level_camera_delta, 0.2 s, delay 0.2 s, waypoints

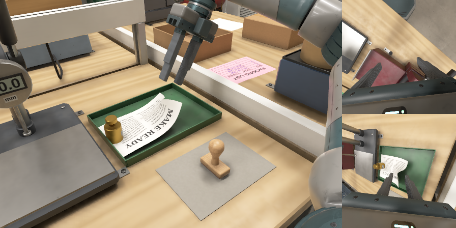R -8 300 596, -41 86 -30, 70 51 51, 43. L -464 164 38, 0 100 0, -17 0 -99, 128. Camera 409, -2 57 82, 100 3 0

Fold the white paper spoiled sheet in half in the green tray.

R481542482491500513501 L500500501500500500500
